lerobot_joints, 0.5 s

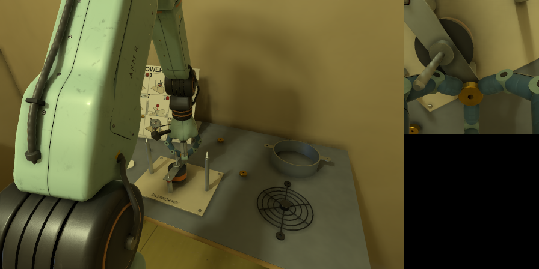R joints -13 26 115 -3 31 -13, 412 100 67, -1 0 -100, 88 48 -1, 20, tips 0 -19 131, 16 7 132, -14 8 132. Torso joints 280. Base. Camera -113 -190 526, 78 34 -53, 39 -92 0
{"j1.pos": -12.9, "j2.pos": 26.5, "j3.pos": 115.2, "j4.pos": -2.9, "j5.pos": 31.5, "j6.pos": -13.5, "grip.pos": 14, "thumb_x.pos": 0.0, "thumb_y.pos": -19.3, "thumb_z.pos": 131.2, "index_x.pos": 15.8, "index_y.pos": 7.3, "index_z.pos": 131.7, "middle_x.pos": -14.4, "middle_y.pos": 8.4, "middle_z.pos": 131.5, "t1.pos": 280.0, "forward.pos": 0.0, "left.pos": 0.0, "turn_left.pos": 0.0}

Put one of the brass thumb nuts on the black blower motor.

{"j1.pos": -12.9, "j2.pos": 26.4, "j3.pos": 115.2, "j4.pos": -3.1, "j5.pos": 31.6, "j6.pos": -16.6, "grip.pos": 19, "thumb_x.pos": 0.0, "thumb_y.pos": -23.8, "thumb_z.pos": 131.3, "index_x.pos": 20.0, "index_y.pos": 9.6, "index_z.pos": 132.1, "middle_x.pos": -18.2, "middle_y.pos": 10.3, "middle_z.pos": 131.9, "t1.pos": 280.0, "forward.pos": 0.0, "left.pos": 0.0, "turn_left.pos": 0.0}
